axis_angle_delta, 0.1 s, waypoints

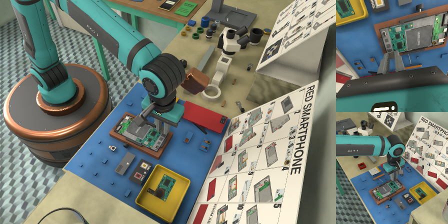R 804 -101 52, 0 0 -100, -100 -6 0, 15. Camera 1005 -427 639, -30 53 -80, 86 52 2

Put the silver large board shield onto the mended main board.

position: -2.2 -1.5 -0.5; rotation: -0.13 0.63 -0.76 0.3; gripper: 1.0
